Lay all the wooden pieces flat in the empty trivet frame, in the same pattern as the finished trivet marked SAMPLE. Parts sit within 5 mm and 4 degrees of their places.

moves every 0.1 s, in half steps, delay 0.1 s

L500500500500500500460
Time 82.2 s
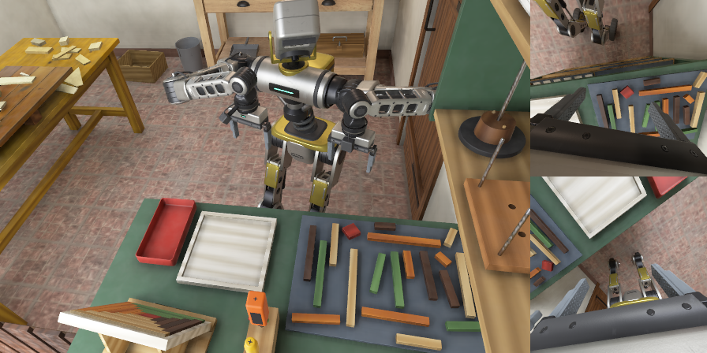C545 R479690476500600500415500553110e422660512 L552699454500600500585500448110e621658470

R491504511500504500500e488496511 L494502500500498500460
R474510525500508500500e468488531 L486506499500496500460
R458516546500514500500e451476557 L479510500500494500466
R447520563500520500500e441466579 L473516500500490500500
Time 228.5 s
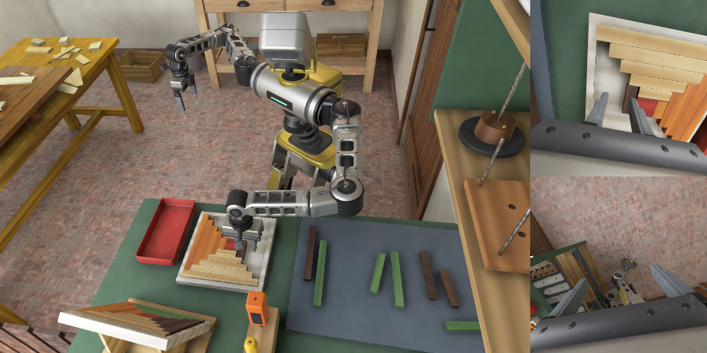C545 R407718578500600500527500596110e451676634 L475745412500600499404500529036e549683409

L590496463500526500500
L587498463500526500500
L586504461501524499500e579490513
Re500502500 L586504461501524499500
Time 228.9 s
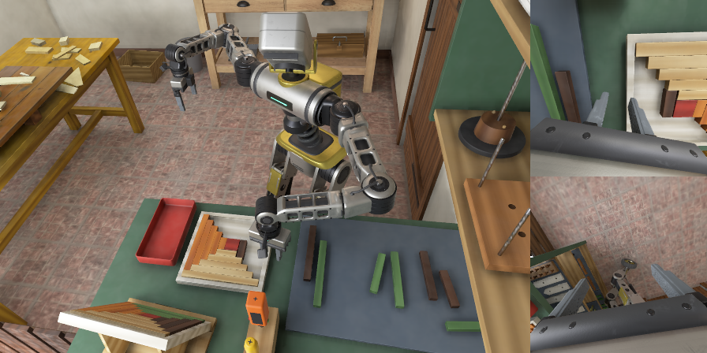C545 R407718578500600500527500596110e451676634 L495745404500600499412500547036e568682411

L587502460500524500500
L587500460500524500500
L585498460500524500500
L583500461500524500500
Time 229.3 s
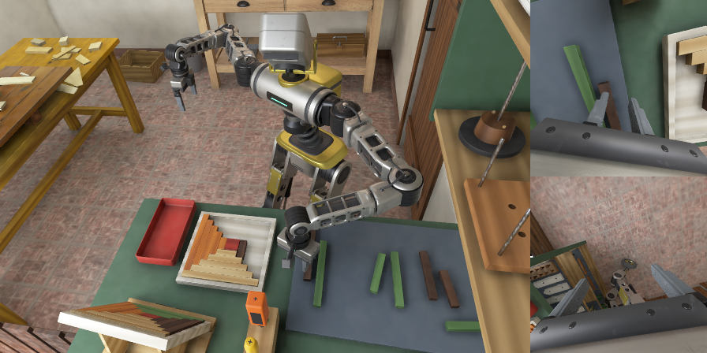C545 R407718578500600500527500596110e451677634 L514745395499600500422500563036e585682417

L583502464501526499500
L587502463500526497500
L589500461499524499500
L589498461500524500500
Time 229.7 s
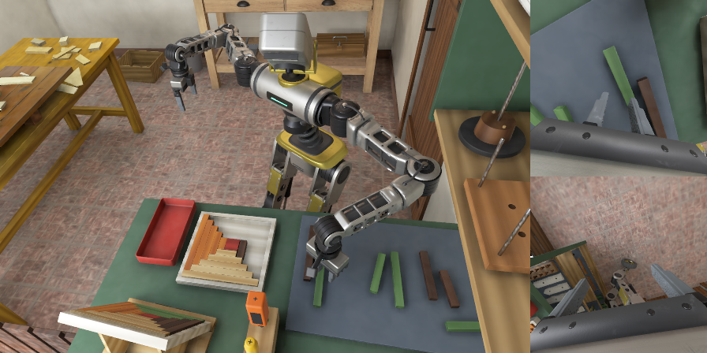C545 R407718578500600500527500596110e451677634 L533745386500600500436500576036e596680424

L587498463500524500500
L586500461500524500500
L587502460499526499500
L587502463499526499500
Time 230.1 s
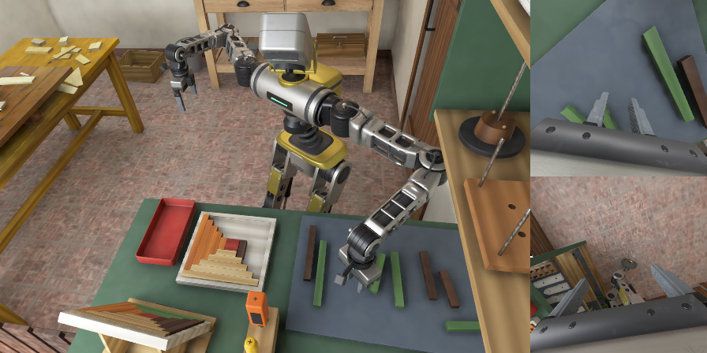C545 R407718578500600500527500596110e451677634 L553745378500600500451500587036e603679429

L587498466500524500500
L584496463500524500500
L582498460500526500500
L583500458500526500500
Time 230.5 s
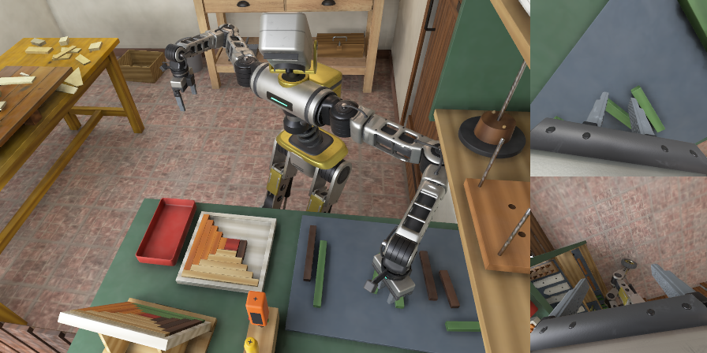C545 R407718578500600500527500596110e451677634 L572744369500600500468500595036e605678432

L589502459499526499500
L589502461499526499500
L589504461499524499500
L587506460500524500500
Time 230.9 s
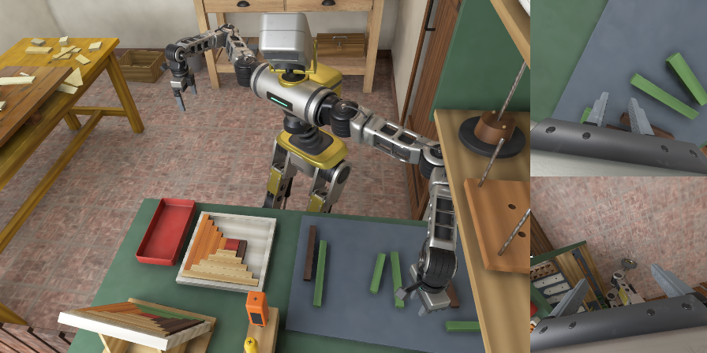C545 R407718578500600500527500596110e451677634 L592745360500600500487500599036e603679430

L583508461500524500500
L566512468499520499500e451510460
Re500500500 L544516477499514499500e451508463
L521526487
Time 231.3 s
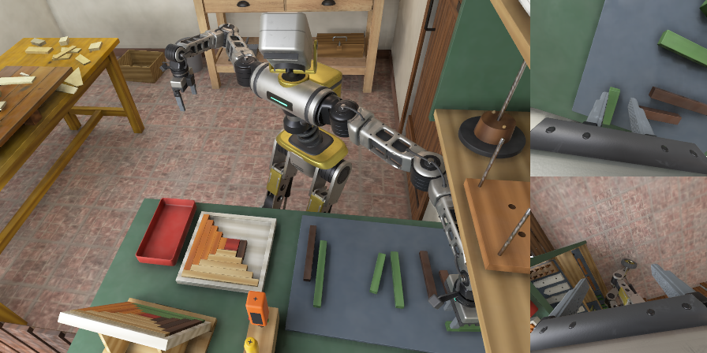C545 R407718578500600500527500596110e451676634 L608747353499600501503500600036e593681422

L503530495499502499500
L500526500
L499518501
hold
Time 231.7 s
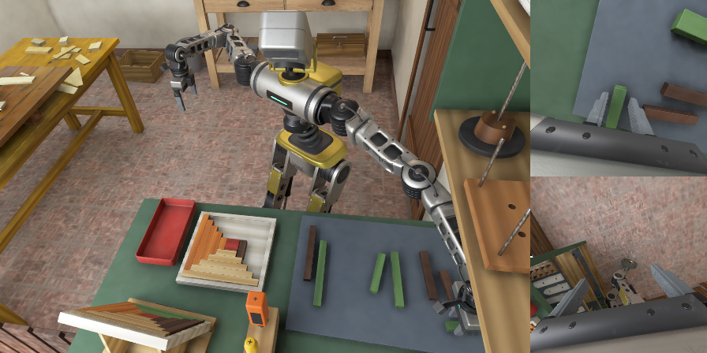C545 R407718578500600500527500596110e451677634 L609753352500600500505500600036e590684420

L500502500
hold
hold
L500502500
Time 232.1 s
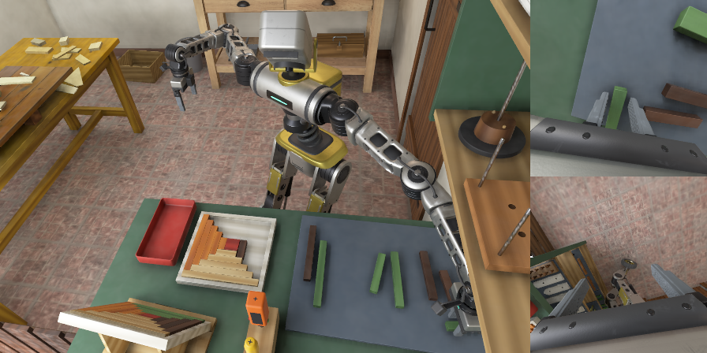C545 R407718578500600500527500596110e451677634 L609753352500600500505500600036e590684420

L500504500500500500476
hold
hold
hold
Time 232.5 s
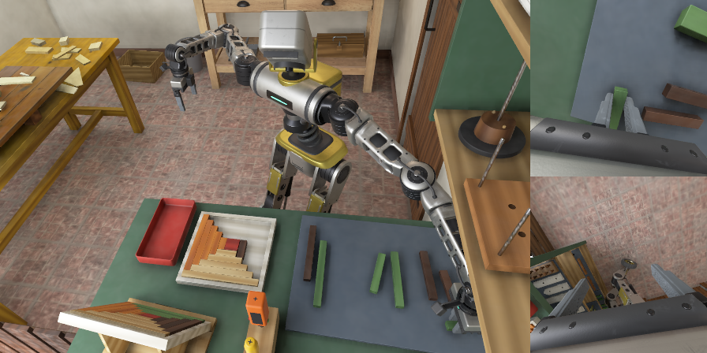C545 R407718578500600500527500596110e451677634 L609754352500600500505500600021e590684420

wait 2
L500496500
L500488500
L501476499
L499468501
L481468512
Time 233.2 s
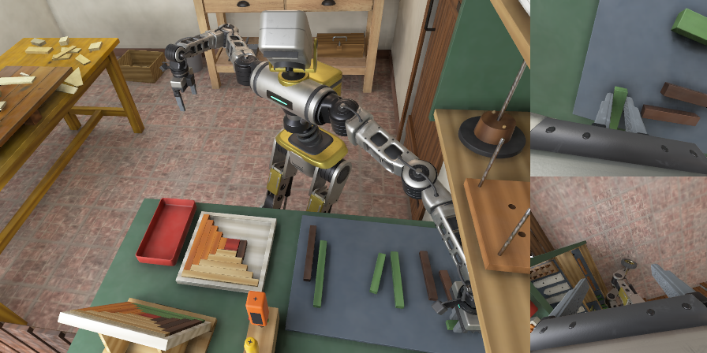C545 R407718578500600500527500596110e451677634 L609750352500600500505500600021e592682421

L457474524501502499500
L433478536
L412482543500502500500
L409492546e534500532
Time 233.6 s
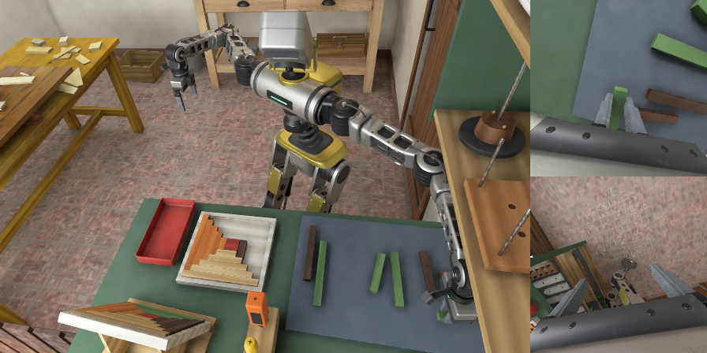C545 R407718578500600500527500596110e451677634 L598744358501600500506500600021e603678430

Re500500500 L412502546501502501500
L412502546501504501500e512500513
L412500546e507500507
L415500546501502501500e501502501
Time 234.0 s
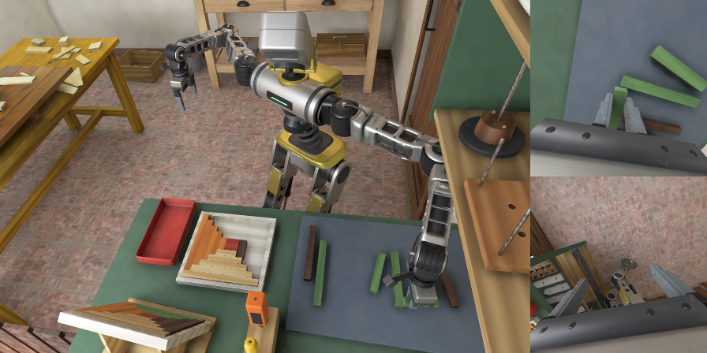C545 R407718578500600500527500596110e451678634 L578744368501600499508501600021e607678434

L414500544e496502496
Re501494501 L412500543501502501500
L410498543501504501500e484502482
Re501498501 L411500547
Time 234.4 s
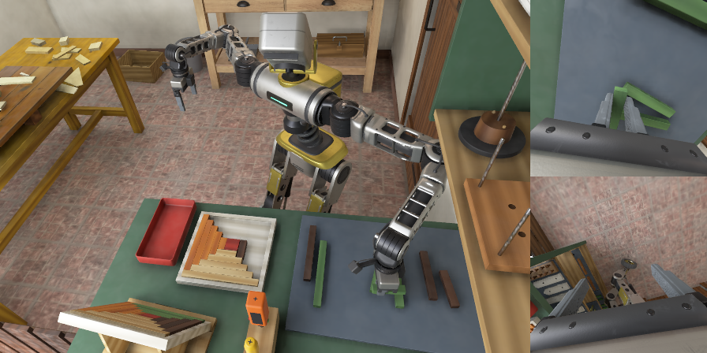C545 R407718578500600500527500596110e451678634 L559744378500600500509500600021e605678431

L414502547500502500500
L415500546500502500500
L415500546
L415500543501504501500
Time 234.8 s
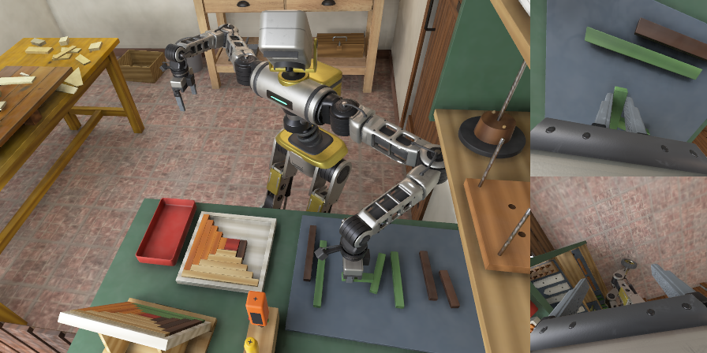C545 R407718578500600500527500596110e451677634 L540744388500600500511500599021e599679426

L417502542
L417502545
L416500547500502500500e444504464
L414500547500504500500e434500465
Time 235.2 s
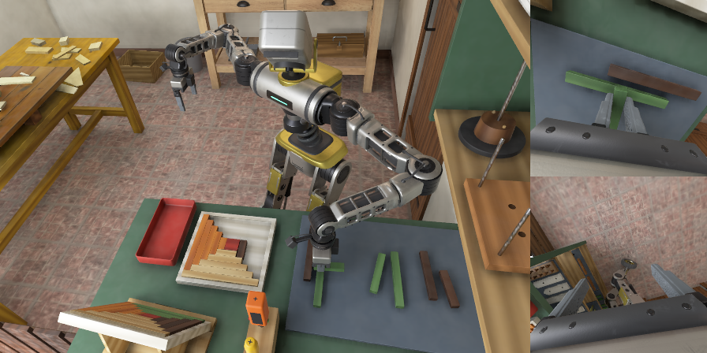C545 R407718578500600500527500596110e451678634 L521744398500600500513500599021e587681418

L411498547e427502466
Re500494500 L412502546
L412502543501502501500
L412502546501504501500
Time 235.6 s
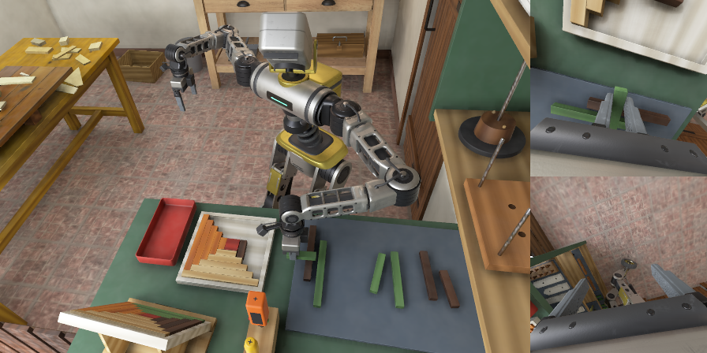C545 R407718578500600500527500596110e451677634 L501744408500600500514500599021e570681411

L412500549
L414496547500502500500
L414494544
L414494544500502500500
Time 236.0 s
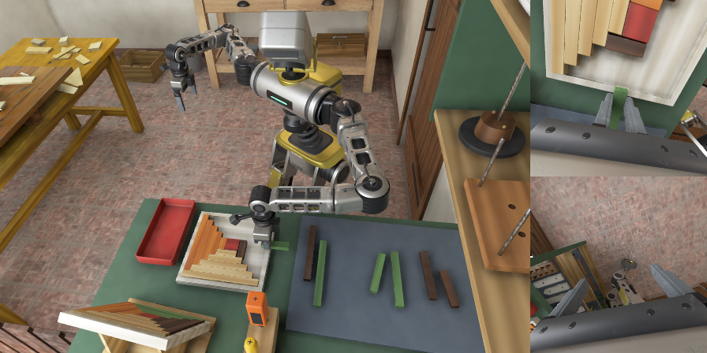C545 R407718578500600500527500596110e451677634 L482744419501600501517499599021e550682409

L411496544499504501500
L411504541
L416510537
L434510532501502501500
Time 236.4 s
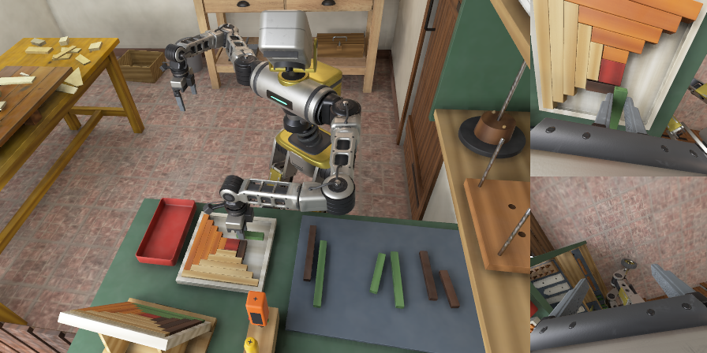C545 R407718578500600500527500596110e451677634 L462744428501600500518500598021e529684413

L457510524
L479510513
L496510504
L500508500
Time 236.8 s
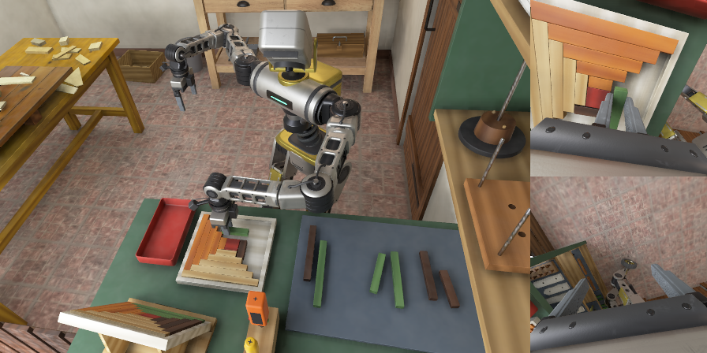C545 R407718578500600500527500596110e451677634 L454746433500600501519499598021e523685415

hold
hold
hold
L500506500499500499500
L500512497
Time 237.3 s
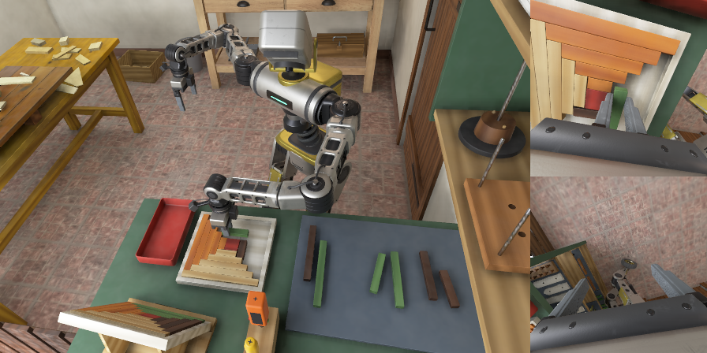C545 R407718578500600500527500596110e451677634 L454747433500600501519499598021e523686415

L500516497
L500516500
L496512501499498501500
L492506499
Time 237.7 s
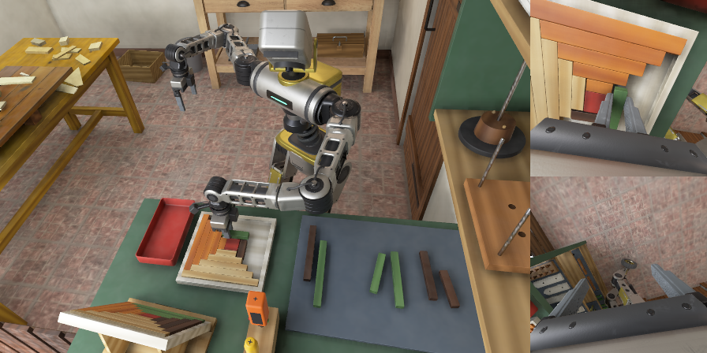C545 R407718578500600500527500596110e451677634 L454751433501600500519500598021e523687416

L495502497
L498500494
hold
hold
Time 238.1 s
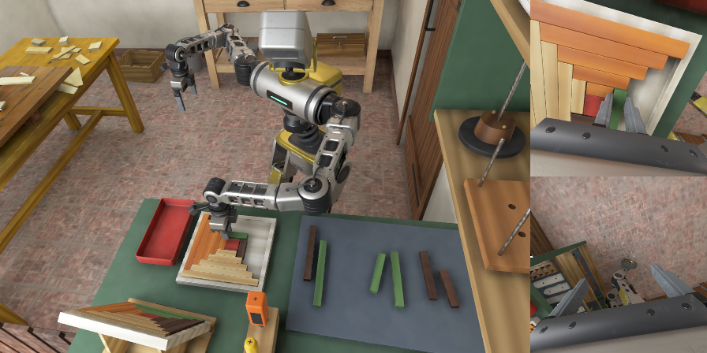C545 R407718578500600500527500596110e451677634 L453751432500600500518500598021e522687416

hold
L500500500500500500515
L499500499500500500509
hold
L500500500
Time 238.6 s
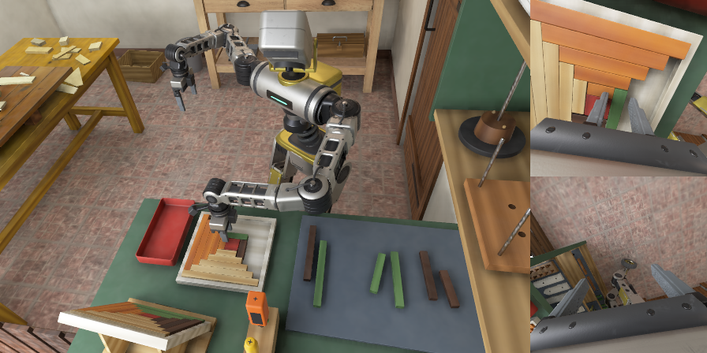C545 R407718578500600500527500596110e451677634 L452751432500600500518500598030e522687416

hold
hold
L500492500
L501484499
L500478500
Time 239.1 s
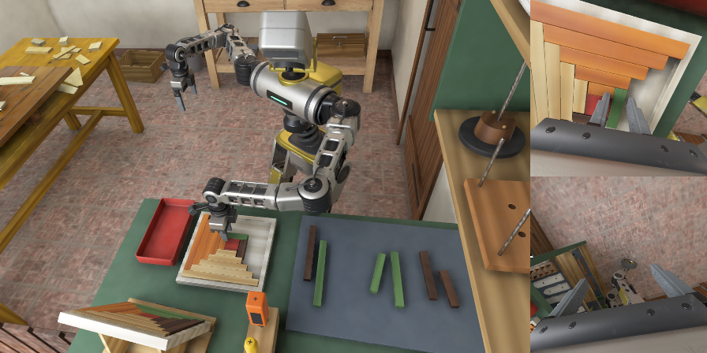C545 R407718578500600500527500596110e451677634 L452749432500600500518500598030e522686416

L504476499500500500506
L523480493500494500500
L545488487500486500500
L568492477501480499500
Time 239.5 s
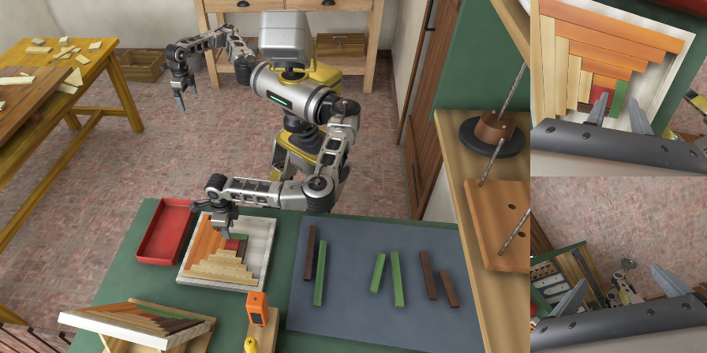C545 R407718578500600500527500596110e451677634 L458745430500600499513501599036e528684413

L584494471501474499500
L590498469500472500500
L590502469500472500500
L590502469500472500500
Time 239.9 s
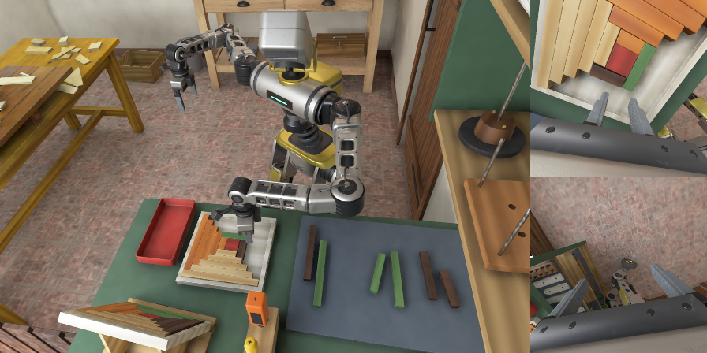C545 R407718578500600500527500596110e451677634 L477745423500600500492500600036e548684409

L591500470501472499500e592488501
L590500469501472499500
L590500466500472500500
L591500470499472499500
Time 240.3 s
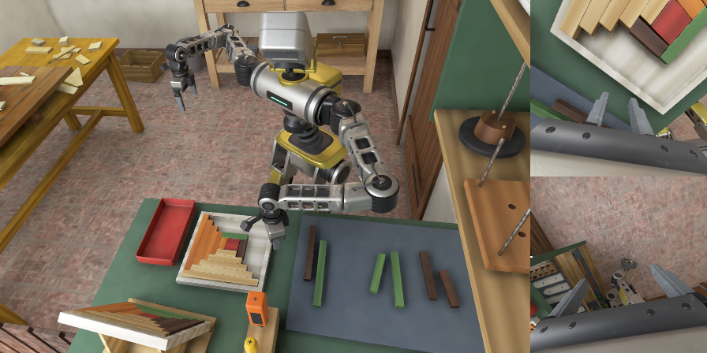C545 R407718578500600500527500596110e451678634 L497745416499600500471500596036e569682411

L591502473500472497500
L588502473501474499500
L587502471500472500500
L588500467500472500500
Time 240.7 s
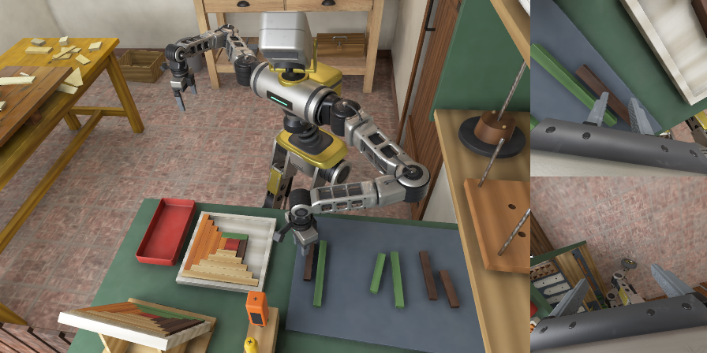C545 R407718578500600500527500596110e451678634 L517745410500600500451500587036e588681419

L590498466501472499500
L590498466501472499500
L590502466499472499500
L588502467499472499500
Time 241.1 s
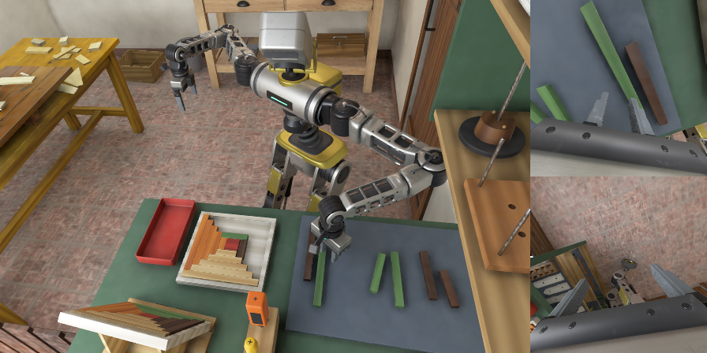C545 R407718578500600500527500596110e451678634 L537745402500600500433500574036e603678430

L584502468500472500500
L583500470500474500500e537498542
Re500496500 L583500470500474500500e533502540
L585500470500472500500
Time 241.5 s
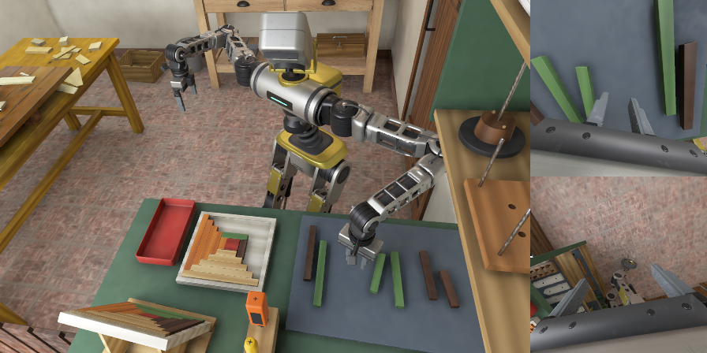C545 R407718578500600500527500596110e451678634 L556745395500600500419500559036e612677440

L590502469499472499500
L594502470499472499500
L595500472500472500500
L594500470500472500500e514502525
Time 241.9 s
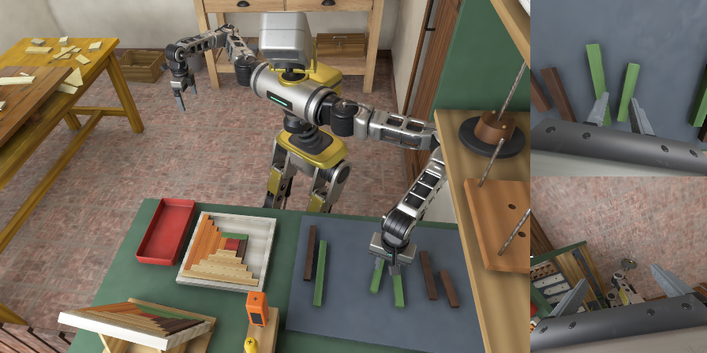C545 R407718578500600500527500596110e451677634 L577745389500600500408500539036e617676447

L590500469500472500500e509506516
L590502471500472497500e505502509
L591504473500472497500e502500506
L592508472500472500500
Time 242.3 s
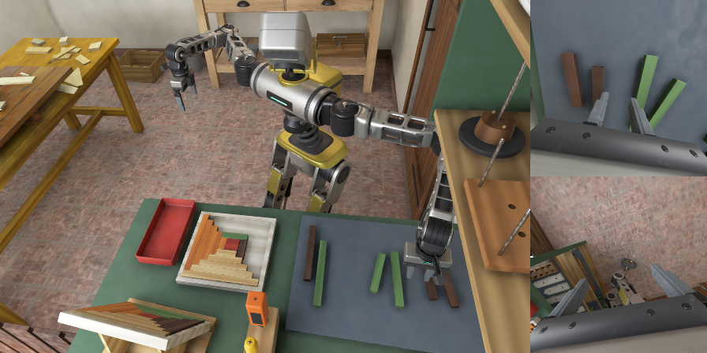C545 R407718578500600500527500596110e451677634 L597746382500600500402500519036e618676450

L590512471500474500500
L571514474499480499500
L548516482499486499500
L526524490499492499500
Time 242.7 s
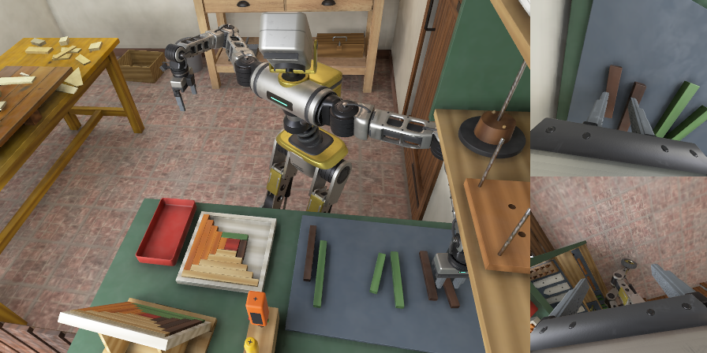C545 R407718578500600500527500596110e451677634 L613749377500600500400500502036e616677447

L509528498
L501524501
L500518500
L500510500
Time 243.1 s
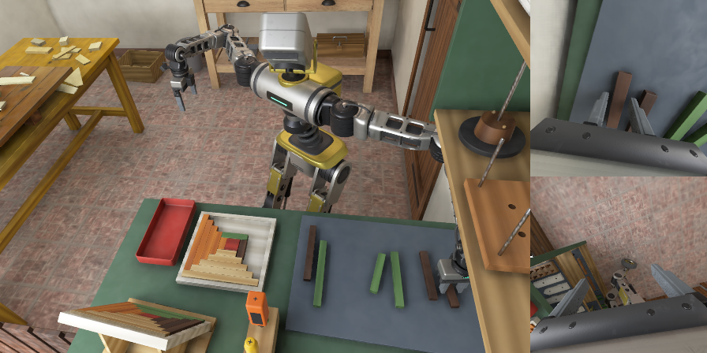C545 R407718578500600500527500596110e451677634 L614754376500600500400500501036e616677445

hold
hold
hold
L499496499
L499494499500500500476
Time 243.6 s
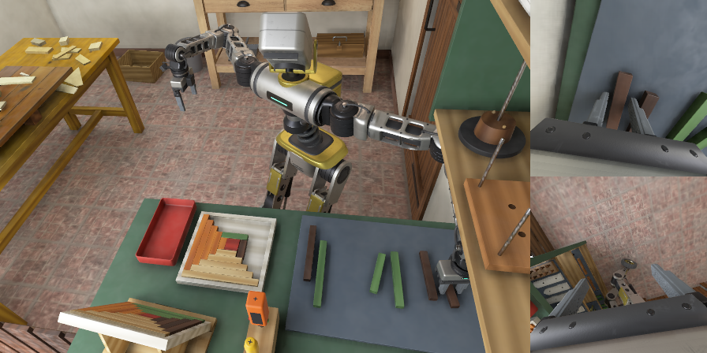C545 R407718578500600500527500596110e451677634 L614754377500600500400500501036e616677445

hold
hold
hold
hold
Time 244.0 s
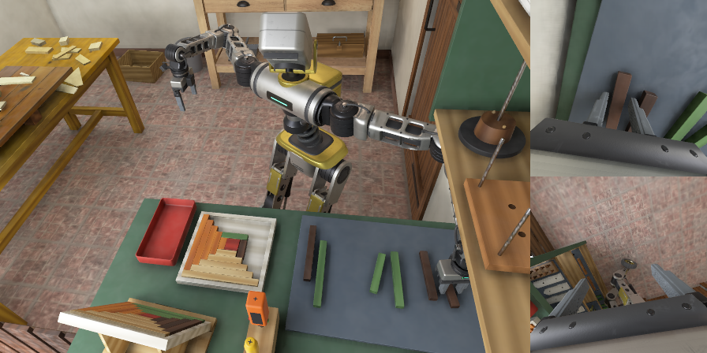C545 R407718578500600500527500596110e451677634 L614754376500600500400500501036e616677445

hold
hold
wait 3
L499494499
L499486499
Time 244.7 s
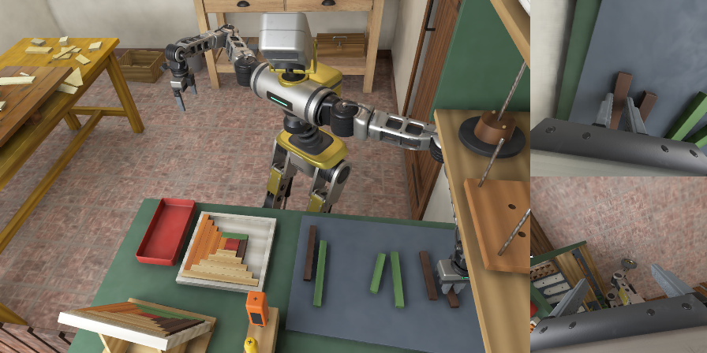C545 R407718578500600500527500596110e451677634 L614753376500600500400500501021e616677445

L499476499
L496470498e504504504
L478472506
L457476512500502500500
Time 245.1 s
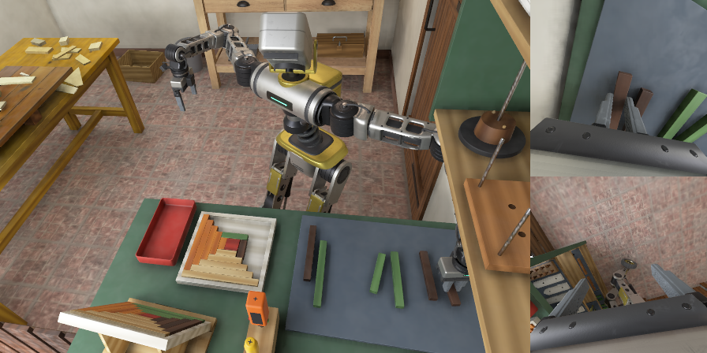C545 R407718578500600500527500596110e451678634 L613748376500600500400500501021e617677447

L434480519
L415486525501504501500
L409492527
L408496528501502501500e499504496
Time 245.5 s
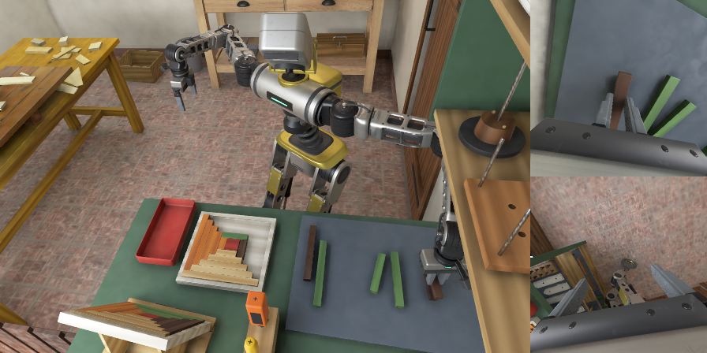C545 R407718578500600500527500596110e451678634 L597744381500600500400500504021e617676449

L408500526500504500500e495506488
L406502524500504500500e488504481
L406502524501504501500
L408500526
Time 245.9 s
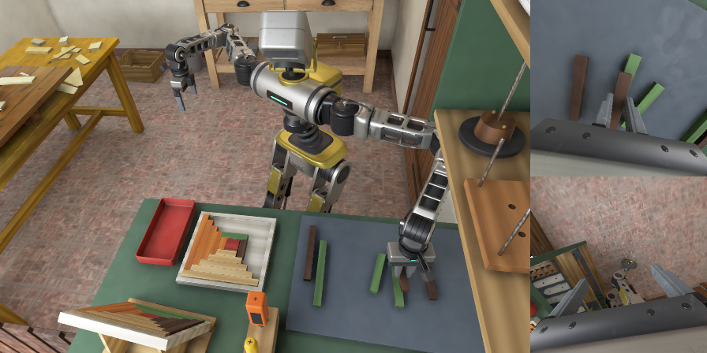C545 R407718578500600500527500596110e451677634 L577744387501600500400501506021e615677445

L411498526500502500500
L411496526500504500500
L411498526
L410500529501504501500
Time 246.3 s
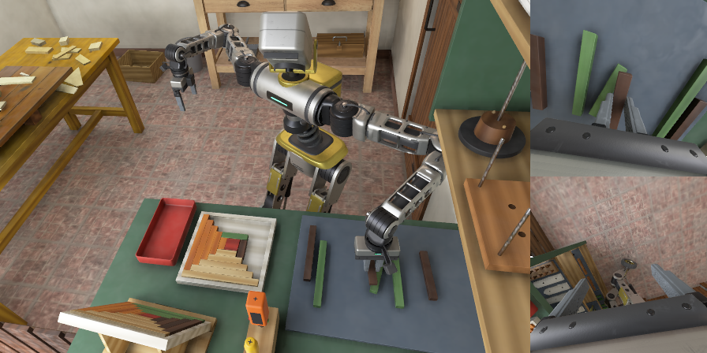C545 R407718578500600500527500596110e451677634 L556744392500600500400500508021e610677437

L409500530
L406498530500504500500
L406498530
L409500530500502500500
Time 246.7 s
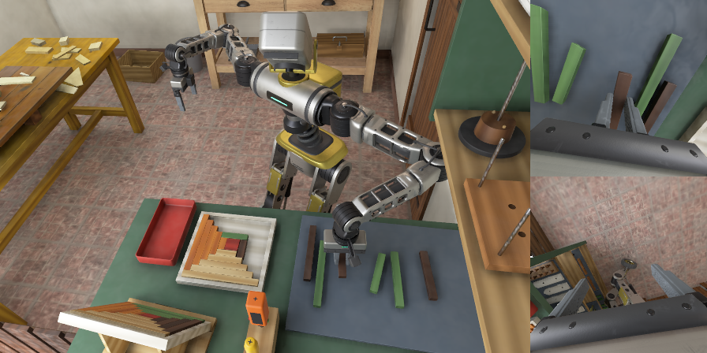C545 R407718578500600500527500596110e451677634 L536743399500600500401500511021e599679426

L411502526501504501500e436504452
L411502520
L410500519499504501500
L409500522
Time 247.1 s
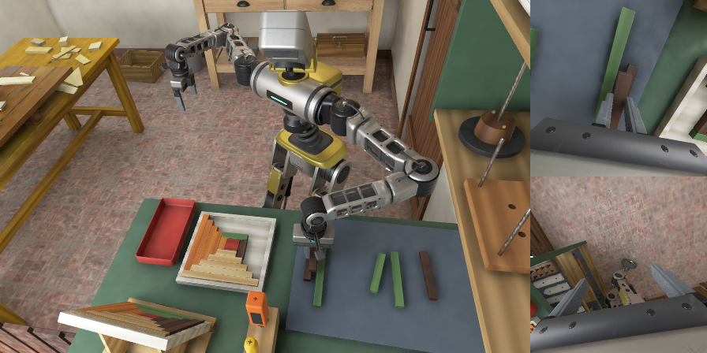C545 R407718578500600500527500596110e451676634 L516744404500600500401500513021e584681416

L406500524500504500500
L405500525e411502472
L406498524500502500500e409500479
L408496523499504501500e410502486
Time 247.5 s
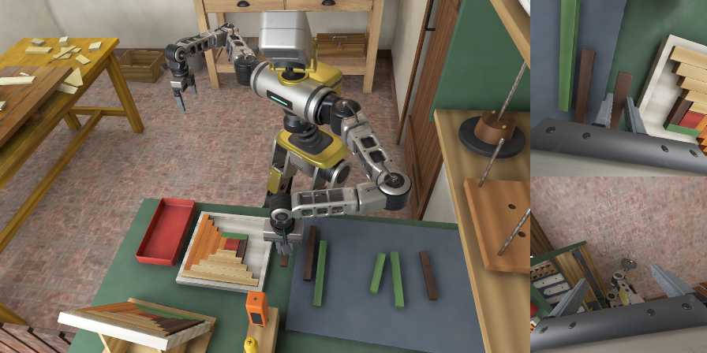C545 R407718578500600500527500596110e451676634 L495744410501600500401501516021e564682410

L408502526e410502492
L410506529501502501500
L429508523501504501500
L452510516
